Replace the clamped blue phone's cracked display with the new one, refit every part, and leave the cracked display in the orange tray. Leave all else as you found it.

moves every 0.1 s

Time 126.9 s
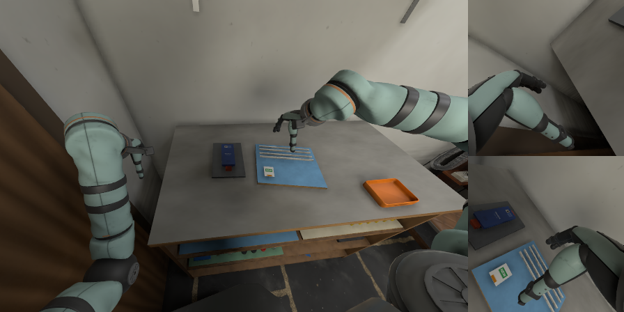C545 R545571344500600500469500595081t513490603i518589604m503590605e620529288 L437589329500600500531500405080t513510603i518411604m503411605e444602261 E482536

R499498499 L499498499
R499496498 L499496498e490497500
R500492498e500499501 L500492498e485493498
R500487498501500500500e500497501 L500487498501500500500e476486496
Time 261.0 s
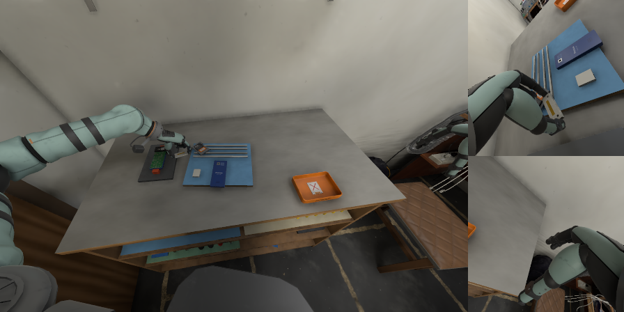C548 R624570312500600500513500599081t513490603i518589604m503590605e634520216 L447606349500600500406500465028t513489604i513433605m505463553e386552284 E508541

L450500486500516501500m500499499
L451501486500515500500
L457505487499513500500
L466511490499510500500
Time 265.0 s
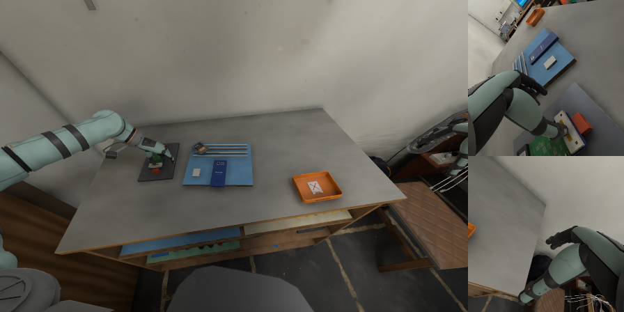C548 R624570312500600500513500599081t513490603i518589604m503590605e634520216 L433612343500600500401500489040t513497604i512425606m505463562e382554278 E508541

L499509499
L499511499
L498511500t501497501
L497511500
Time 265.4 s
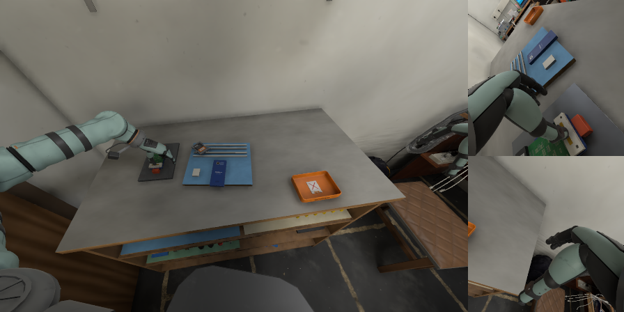C548 R624570313500600501514499599081t513490603i518589604m503590605e633520218 L433613344498600501401498489043t512500604i512425606m505463562e382554280 E508541

L496509499t501495501
L496505499t501494501
L497500499t501494501
L498496499t501494501
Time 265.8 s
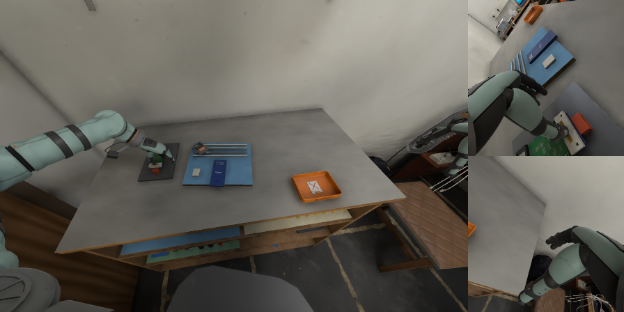C548 R624570313500600500513500599081t513490603i518589604m503590605e634520217 L433612344498600500401498489041t513497604i512425606m505463562e382554279 E508541

L499492498
L500490498500500498500t500498500
L500491498t500502500
hold
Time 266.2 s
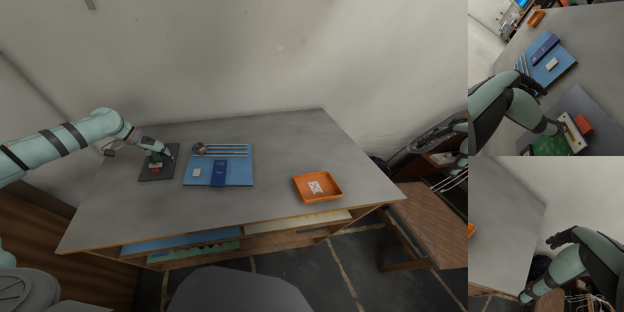C548 R624570312500600500514500599081t513490603i518589604m503590605e634520216 L433609343500600500401500489037t513494605i512425606m505463562e382552277 E508541

hold
hold
hold
hold
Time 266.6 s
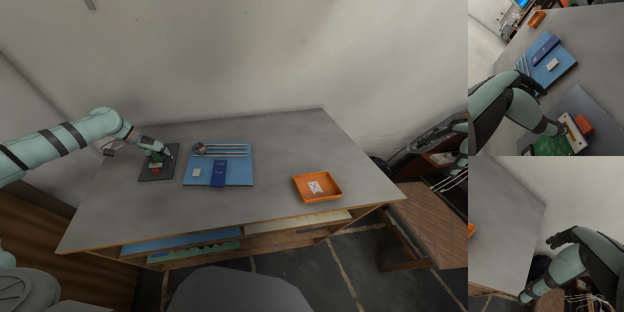C548 R624570312500600500514500599081t513490603i518589604m503590605e634520216 L433609343500600500401500489039t513495605i512425606m505463562e382552277 E508541

L503491501500499500500
L507485503500496500500
L515489509500491500500
L523495515500486500500
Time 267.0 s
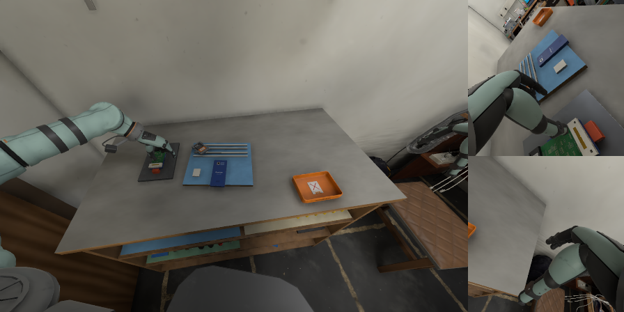C548 R624570312500600500514500599081t513490603i518589604m503590605e634520216 L437606346500600500402500482039t513495605i512425606m505463562e383551279 E508541

L529497519501483500500
L530498520501482500500
L530499519500482500500
L530499519500481500500
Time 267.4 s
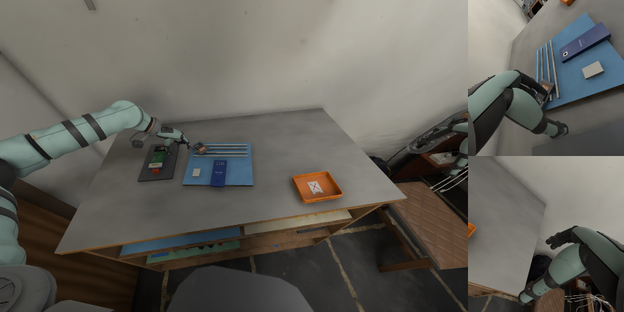C548 R624570312500600500514500599081t513490603i518589604m503590605e634520216 L449605354500600499410499457039t513495605i512425606m505463562e388553286 E508541

L531498519501481500500
L530499519501482500500
L527503517501484500500
L523508514501486500500
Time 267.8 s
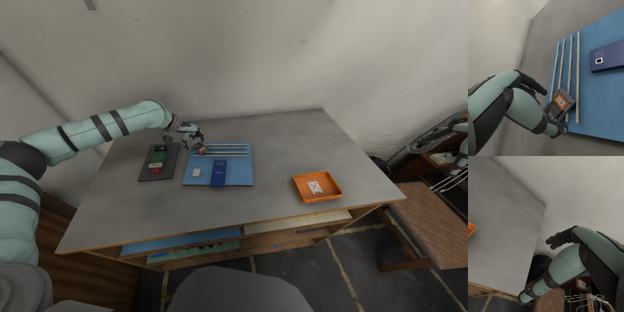C548 R624570312500600500514500599081t513490603i518589604m503590605e634520216 L462606363500600499425499434039t513495605i512425606m505463562e396554295 E508541

L514512508501491500500
L505514503
L500509500
hold
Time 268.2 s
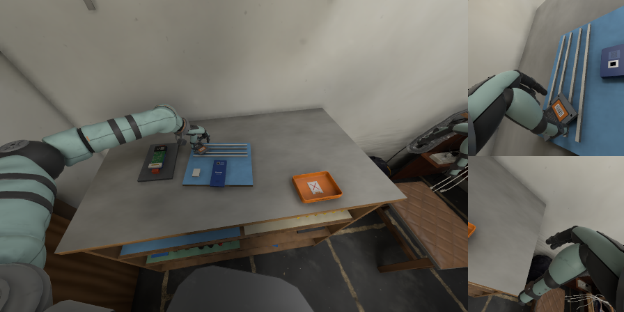C548 R624570312500600500513500599081t513490603i518589604m503590605e634520216 L466612366500600500430500428039t513495605i512425606m505463562e399557297 E508541

hold
hold
L500504498500499500500
L499509498e502502501
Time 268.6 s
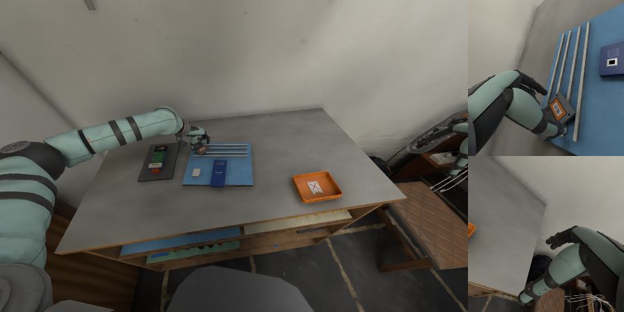C548 R624570312500600500513500599081t513490603i518589604m503590605e634520216 L466613366500600500431500428039t513495605i512425606m505463562e399557297 E508541

L499509499
L499507499
L499504499500500499500
hold
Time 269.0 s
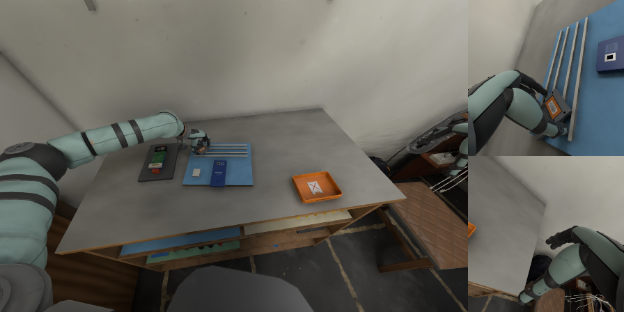C548 R624570312500600500513500599081t513490603i518589604m503590605e634520216 L466616366500600500431500428039t513496605i512425606m505463562e400558297 E508541

Lt500497500i501503500
Lt500492500i501509500m500500497
Lt501486499i501514499
Lt501483499i501515499
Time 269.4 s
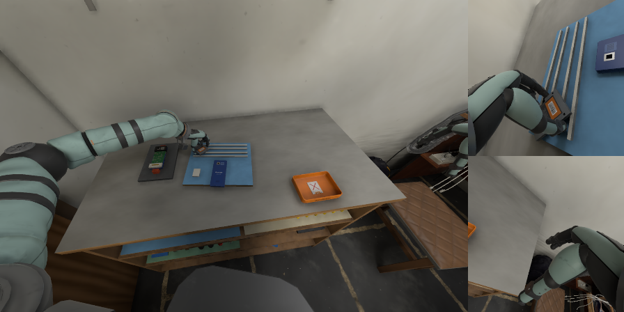C548 R624570312500600500514500599081t513490603i518589604m503590605e634520216 L466616366500600500431500428029t513490605i513434605m505463560e400558297 E508541

Lt501482497i501515497m500500497
L500498499t500483497i501516497
L500492499t500483497m500500497
L499485499m500500497
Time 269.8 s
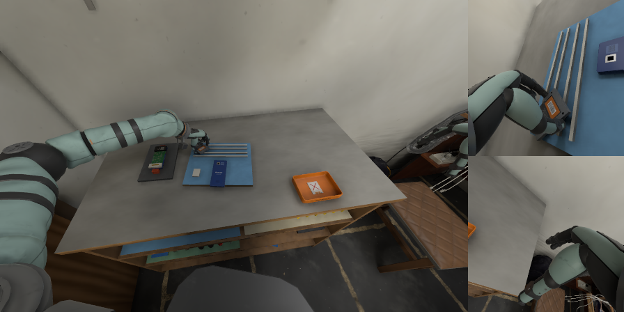C548 R624570312500600500513500599081t513490603i518589604m503590605e634520216 L466614366500600500431500428028t513489604i513434605m505463556e400558297 E508541

L497476498500501500500
L492471496500503500500
L480479492500509500500m500500498
L468490487500515500500
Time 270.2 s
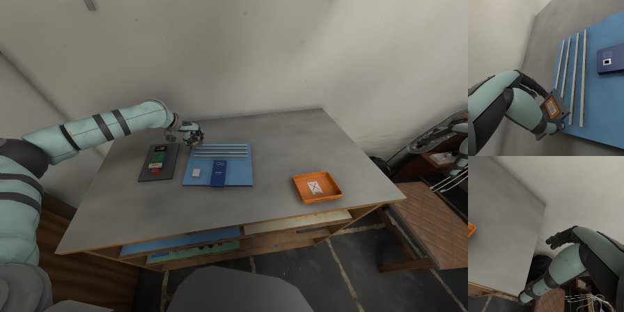C548 R624570312500600500513500599081t513490603i518589604m503590605e633520216 L460605363500600500424500435028t513489604i513434605m505463554e395553294 E508541

L462497485500518500500
L461499486500518500500
L461499486500518500500
L461499485499518500500
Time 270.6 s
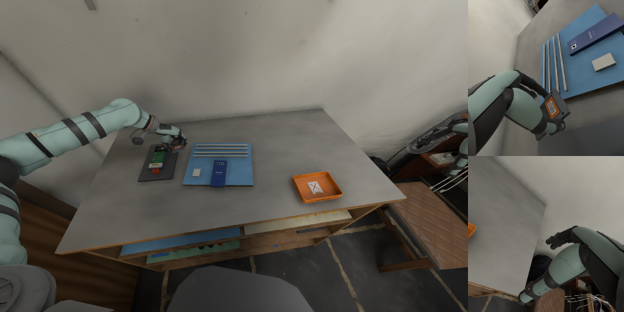C548 R624570312500600500513500599081t513490603i518589604m503590605e634520216 L443605357500600500409500458028t513489604i513434605m505463553e388553286 E508541

L461500485499518500500
L461500485500518500500
L464502486500517500500
L469505488499515500500
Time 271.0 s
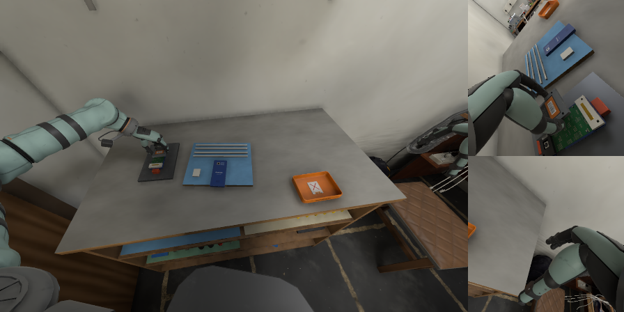C548 R624570312500600500513500599081t513490603i518589604m503590605e634520216 L427606351501600501401501484028t513489604i513434605m505463553e384553281 E508541

L481510492499509501500
L492513497500503501500
L498508499
L500502499
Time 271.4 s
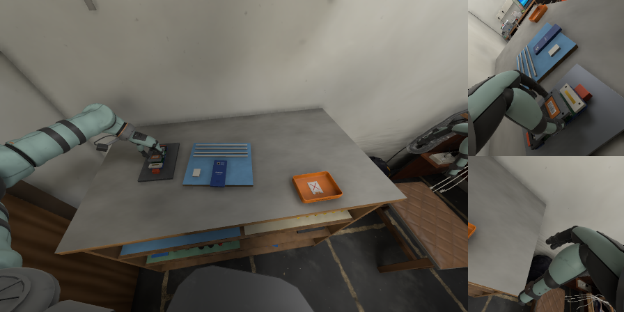C548 R624570312500600500513500599081t513490603i518589604m503590605e634520216 L423611350500600500401500489028t513489604i513434605m505463553e384555280 E508541

hold
L500498498
hold
L500502498503499500500
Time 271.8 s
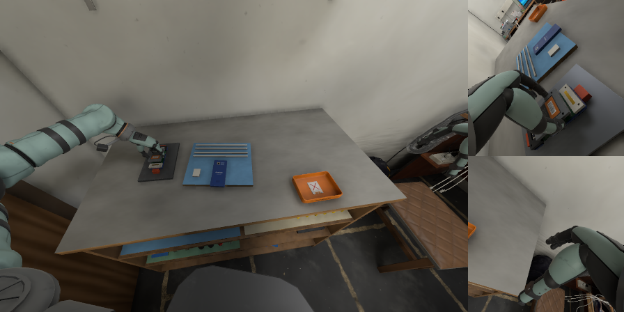C548 R624570312500600500514500599081t513490603i518589604m503590605e634520216 L423611350500600501401500489028t513489604i513434605m505463553e384555280 E508541

L501505498505498500500
L500504498504498500500
L500502498
L500502498
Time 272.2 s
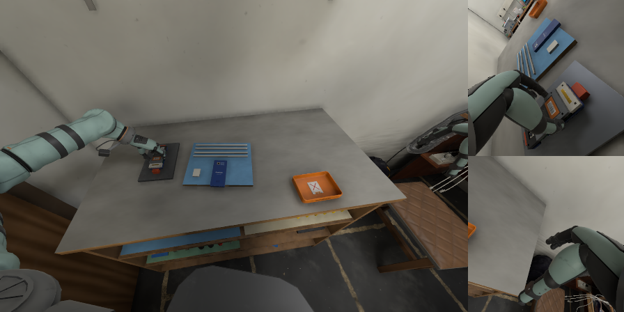C548 R624570312500600500514500599081t513490603i518589604m503590605e634520216 L424613349500600505401501487028t512489604i513434605m505463553e382556278 E508541

L501502499
L500501499
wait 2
Lt502488498i501512498m500499500
Lt500496500i500504500
Lt500501500i500499500m500501500
Lt500501500i500499500m500501500
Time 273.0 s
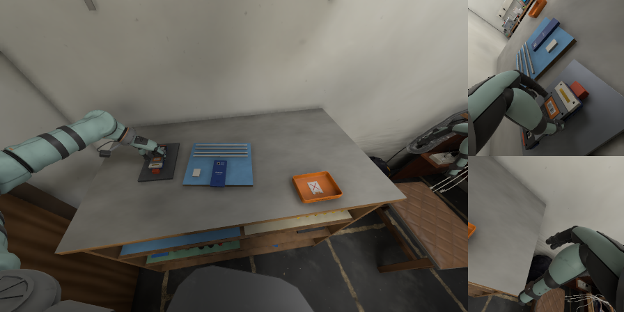C548 R624570312500600500514500599081t513490603i518589604m503590605e634520216 L424614349500600505401501487030t512490604i513432605m505463553e382556278 E508541

Lt500502500i500499500
Lt500502500i500498500
Lt500505500i500494500m500500501
Lt500505500i500494500m500500505
Lt501504500m500500507
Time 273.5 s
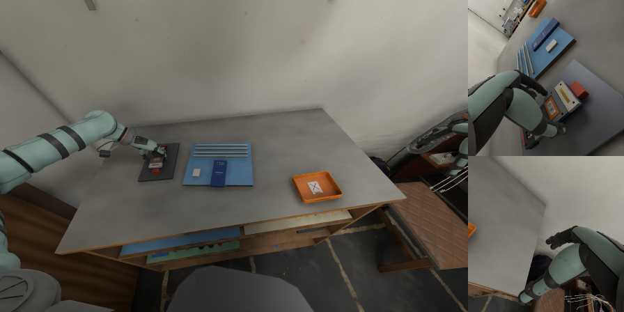C548 R624570312500600500513500599081t513490603i518589604m503590605e634520216 L423614349500600505401501487038t512495604i512426605m505464556e382556278 E508541

hold
L500497499m500500504
L500492501499501500500
L500488504498501500500m500500502
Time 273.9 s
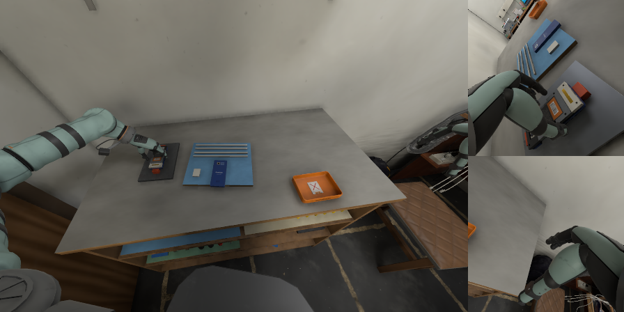C548 R624570312500600500513500599081t513490603i518589604m503590605e634520216 L424612350500600504401501488039t513497604i512425605m505464561e383556278 E508541

L499492507497502500500
L499496509496500500500
L499498506497489501500e502496503
L499498501499475501500e491488490
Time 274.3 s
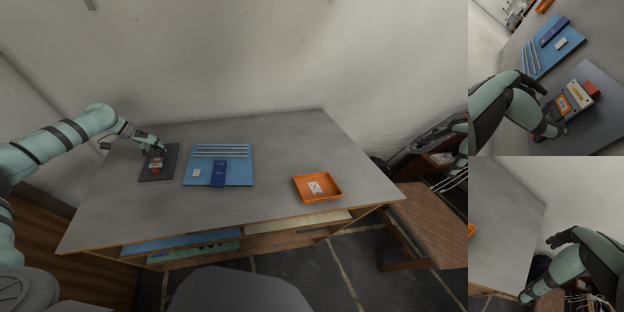C548 R624570312500600500513500599081t513490603i518589604m503590605e634520216 L423611353499600499403499476040t513497604i512425605m505464562e385555281 E508541

L499498498500462500500
L499499498501453501500
L500498499501453501500
L501498499501459499500
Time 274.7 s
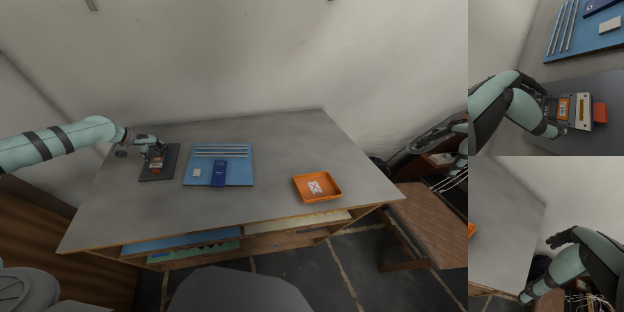C548 R624570313500600500514500599081t513490603i518589604m503590605e634520216 L423611353499600499439499421040t513497604i512425605m505464562e379546274 E508541

L501501499501476499500
L501503500
L500506499500498500500
L499508498
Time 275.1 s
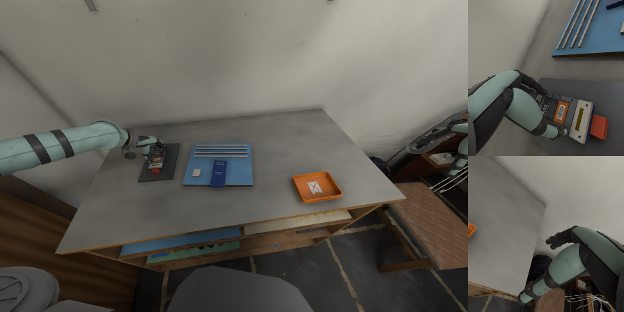C548 R624570313500600500513500599081t513490603i518589604m503590605e634520217 L423612354500600500451500413040t512497604i512425605m505464562e378544273 E508541

L499511498
L498513499499501500500
hold
Li502501501
